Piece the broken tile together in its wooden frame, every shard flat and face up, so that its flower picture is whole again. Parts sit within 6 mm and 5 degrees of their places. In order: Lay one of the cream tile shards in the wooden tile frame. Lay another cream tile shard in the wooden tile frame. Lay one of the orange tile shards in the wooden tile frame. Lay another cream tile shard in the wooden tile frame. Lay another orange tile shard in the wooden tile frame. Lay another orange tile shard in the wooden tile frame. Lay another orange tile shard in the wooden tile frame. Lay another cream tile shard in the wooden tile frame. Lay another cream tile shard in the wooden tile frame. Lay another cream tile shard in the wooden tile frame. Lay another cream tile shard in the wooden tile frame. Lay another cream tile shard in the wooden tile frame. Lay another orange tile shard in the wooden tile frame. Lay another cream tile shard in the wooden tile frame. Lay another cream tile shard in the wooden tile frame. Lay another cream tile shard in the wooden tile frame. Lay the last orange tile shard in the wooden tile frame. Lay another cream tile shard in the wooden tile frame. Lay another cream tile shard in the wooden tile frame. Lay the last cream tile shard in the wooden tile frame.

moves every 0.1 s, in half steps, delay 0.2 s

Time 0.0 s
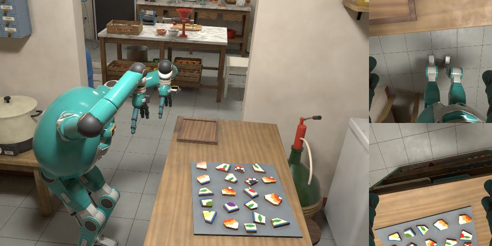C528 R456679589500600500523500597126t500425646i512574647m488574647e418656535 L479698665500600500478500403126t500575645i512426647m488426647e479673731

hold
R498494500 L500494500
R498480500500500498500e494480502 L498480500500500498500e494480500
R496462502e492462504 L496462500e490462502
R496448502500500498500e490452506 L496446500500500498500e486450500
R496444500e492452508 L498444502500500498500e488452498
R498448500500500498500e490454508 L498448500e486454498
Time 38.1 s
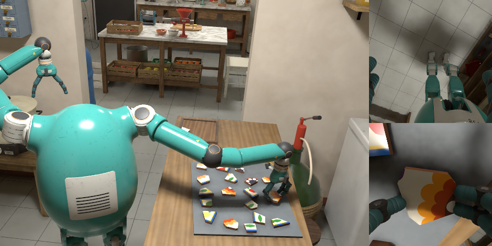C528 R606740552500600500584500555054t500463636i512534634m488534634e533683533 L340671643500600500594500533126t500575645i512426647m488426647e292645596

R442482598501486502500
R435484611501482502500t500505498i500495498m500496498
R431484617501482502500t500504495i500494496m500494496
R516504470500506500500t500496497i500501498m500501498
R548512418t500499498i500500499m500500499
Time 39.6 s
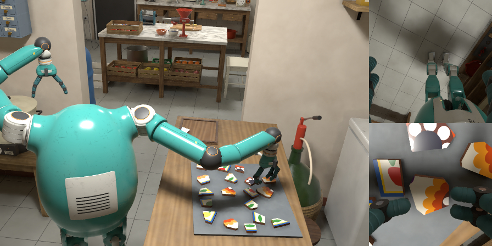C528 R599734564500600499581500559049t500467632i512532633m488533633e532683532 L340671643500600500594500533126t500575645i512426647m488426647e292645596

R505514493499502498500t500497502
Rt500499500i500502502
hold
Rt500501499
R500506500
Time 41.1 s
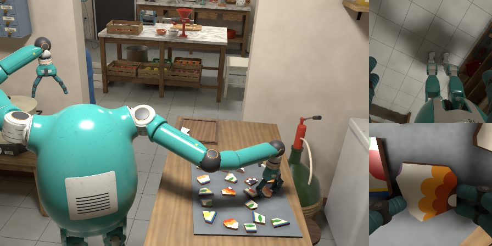C528 R601745560500600500582500557054t500464635i512536637m488536637e531688534 L340671643500600500594500533126t500575645i512426647m488426647e292645596

R500492500t500508497i500492497m500493497
R500484500
R500476500t500509497
R500474500
R500484500
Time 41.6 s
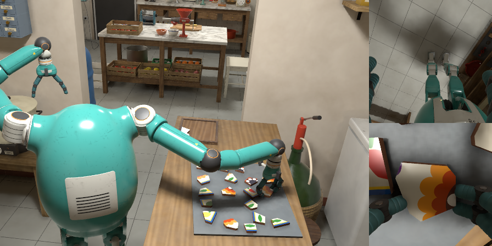C528 R601743560500600500582500557052t500464636i512534637m488533636e532686533 L340671643500600500594500533126t500575645i512426647m488426647e292645596

hold
hold
R499488503
R498476505
R492472515500498500500
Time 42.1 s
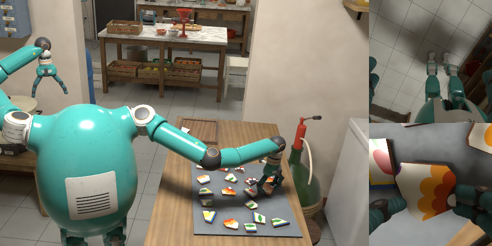C528 R601740560500600500582500557052t500464636i512534636m488534636e532685533 L340671643500600500594500533126t500575645i512426647m488426647e292645596

R483476529501494502500
R472480547501492502500
R463482565500490500500
R452484580500488500500
R446486589501486502500
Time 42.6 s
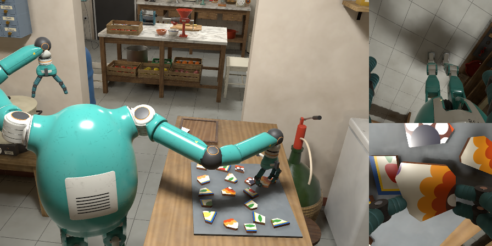C528 R597734567500600500580500560052t500464636i512534636m488534636e532683532 L340671643500600500594500533126t500575645i512426647m488426647e292645596

R441490601501486502500
R437494607501484502500
R433496612501484502500
R431496617501482502500
R433496616501482502500
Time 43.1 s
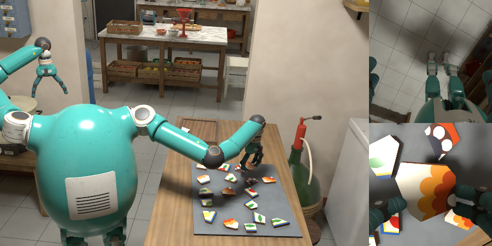C528 R582731592500600500571500570052t500464636i512534636m488533636e534686537 L340671643500600500594500533126t500575645i512426647m488426647e292645596

R434498613501482502500
R432500614501482502500e525480572
R430500615501482502500e523472578
R432500614501484502500e518482589
R433502616501484502500
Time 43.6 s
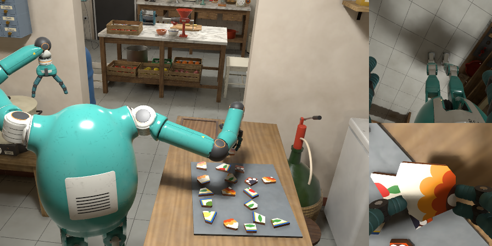C528 R562731627499600499557501582052t500465636i512534636m488533636e541684559 L340671643500600500594500533126t500575645i512426647m488426647e292645597

R433504616501482502500
R431506617501482502500
R429508618503482501500
R432510614503482501500
R440512604501484502500
